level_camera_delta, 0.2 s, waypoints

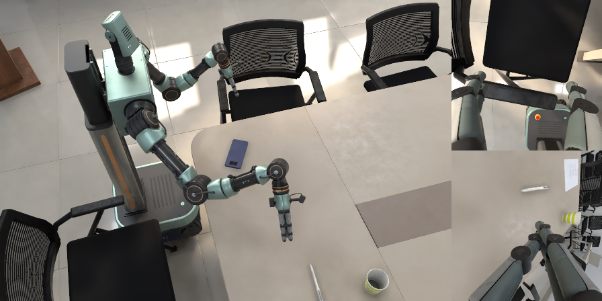R 164 1368 677, 12 73 -67, -1 -68 -74, 0, tips 0 23 143, 12 23 157, -12 23 157. L -22 1506 1600, 25 97 6, 25 0 -97, 126, tips 0 75 145, 12 -74 147, -12 -74 147. Camera 1477, -3 79 61, 100 4 0

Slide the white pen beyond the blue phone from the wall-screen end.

R522516474499493498500t500515489i500487498m500486498 L500500500
